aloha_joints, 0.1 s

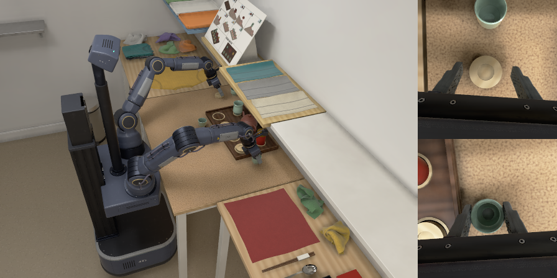R joints 12 34 19 77 -40 50 17, 638 -263 832, 44 -1 -90, 0 -100 1, 48. L joints 11 39 3 58 -16 55 -13, 676 351 845, 44 -4 -90, -8 -100 0, 76. Torso joints 314. Base. Camera -40 -1308 1993, 28 70 -65, 94 -34 3
[0.190, 0.685, 0.049, 1.004, -0.284, 0.962, -0.219, 0.69, 0.203, 0.592, 0.326, 1.337, -0.693, 0.868, 0.305, 0.43, 0.314, 0.000, 0.000, 0.000]

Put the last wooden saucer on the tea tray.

[0.191, 0.685, 0.049, 1.001, -0.283, 0.965, -0.221, 0.72, 0.204, 0.593, 0.326, 1.337, -0.693, 0.867, 0.305, 0.41, 0.314, 0.000, 0.000, 0.000]
